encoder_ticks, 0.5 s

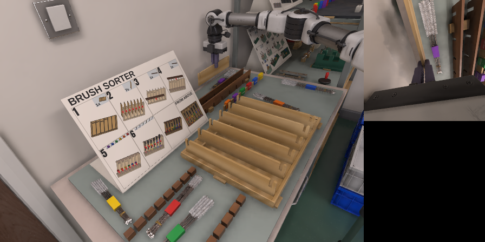R joints 39 96 -94 44 -83 91 -85, 902 -203 899, 0 0 -100, -100 0 0, 5. Torso joints 598. Base. Camera 312 673 1308, 58 -57 -58, -75 -65 -10
2494,3135,981,2553,1099,3084,1080,5,598,0,0,2048

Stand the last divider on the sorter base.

2610,3192,1020,2781,1132,3117,1138,0,598,0,0,2048
